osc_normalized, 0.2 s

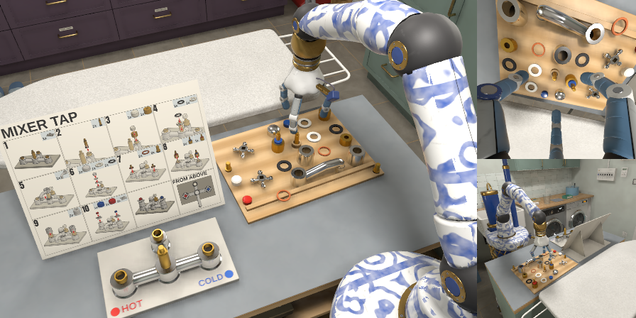R 601 21 123, 0 1 -100, 22 97 1, 90, tips 0 -57 147, 44 25 147, -44 25 147. Base. Camera -121 432 853, 64 -22 -73, -35 -94 -3

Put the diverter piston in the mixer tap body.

[0.020, -0.001, -0.070, 0.000, 0.000, 0.000, 0.00, 0.000, 0.031, 0.000, -0.040, -0.021, 0.000, 0.037, -0.023, 0.000, 0.000, 0.000, 0.000]
